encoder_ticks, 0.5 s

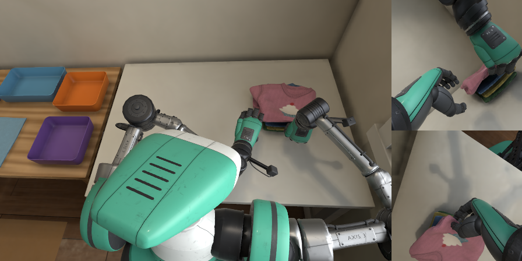R joints -31 103 69 122 92 -88 -132, 540 -316 881, 81 -6 -58, -58 5 -81, 1, tips 18 42 123, 20 59 126, 4 57 125, -13 51 121, -28 53 109. L joints 126 1 -97 117 23 -102 102, 496 -158 905, 68 -9 -73, -71 16 -69, 52, tips 15 -13 125, 21 -80 125, 4 -80 126, -12 -80 121, -27 -82 110. Torso joints 81. Base. Camera -11 -117 1642, 52 18 -84, 20 -98 -9
1697,3217,2836,3435,3097,1052,548,1,18,42,123,20,59,126,4,57,125,-13,51,121,-28,53,109,3476,2060,950,3383,2304,888,3210,52,15,-13,125,21,-80,125,4,-80,126,-12,-80,121,-27,-82,110,81,0,0,2048

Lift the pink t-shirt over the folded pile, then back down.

1696,3217,2835,3436,3096,1053,548,0,19,66,111,20,40,119,5,49,121,-13,51,121,-28,53,109,3407,1956,920,3321,2211,767,3245,52,15,-14,124,21,-80,125,4,-80,126,-12,-80,121,-27,-82,110,82,0,0,2048
